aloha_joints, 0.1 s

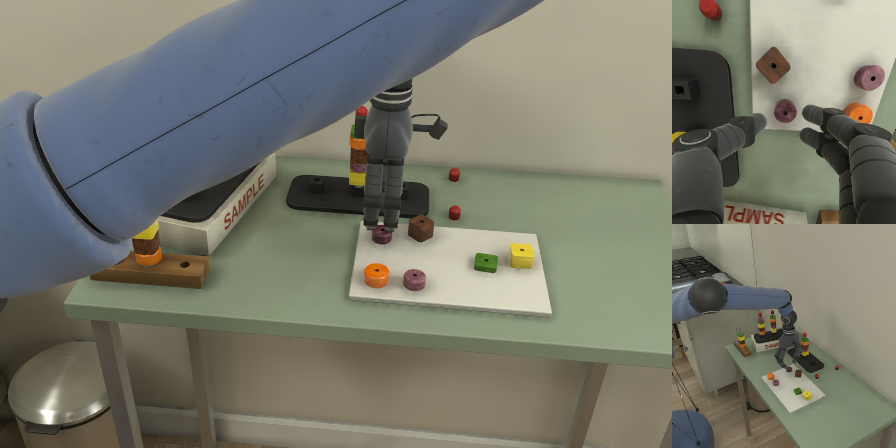R joints -27 119 11 107 -66 21 -53, 620 -635 66, -3 2 -100, -99 10 3, 41, tips 0 -32 176, 15 31 178, -15 31 178. Torso joints 604. Base. Camera -336 -565 674, 83 0 -56, 1 -100 1
[-0.468, 2.084, 0.196, 1.865, -1.143, 0.363, -0.933, 0.27, 0.000, -0.032, 0.176, 0.015, 0.031, 0.178, -0.015, 0.031, 0.178, 0.604, 0.000, 0.000, 0.000]

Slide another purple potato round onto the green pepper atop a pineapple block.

[-0.466, 2.078, 0.195, 1.872, -1.141, 0.348, -0.929, 0.26, 0.000, -0.032, 0.176, 0.015, 0.031, 0.178, -0.015, 0.031, 0.178, 0.605, 0.000, 0.000, 0.000]
